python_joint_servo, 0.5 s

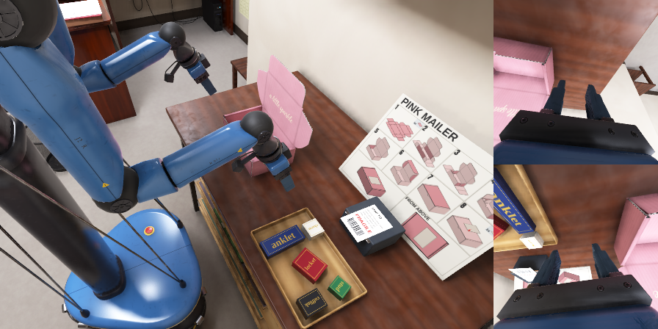R joints -1 -2 108 -5 -83 0, 504 -230 112, 39 -8 -92, 1 100 -8, 61. L joints -3 -12 123 -2 -85 2, 452 203 151, 45 1 -89, 1 100 2, 40. Torso joints 749. Base. Camera 172 -641 764, 30 58 -76, 90 -43 3
right.servo_j([-0.009, -0.042, 1.881, -0.083, -1.442, -0.005])
right.gripper.move(0.061)
left.servo_j([-0.057, -0.202, 2.146, -0.037, -1.481, 0.041])
left.gripper.move(0.040)
torso.move(0.749)
base.move(0.000, 0.000, 0.000)

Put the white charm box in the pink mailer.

right.servo_j([0.356, 0.137, 1.673, 0.083, -1.566, -0.369])
left.servo_j([0.033, -0.212, 2.183, 0.014, -1.531, -0.039])
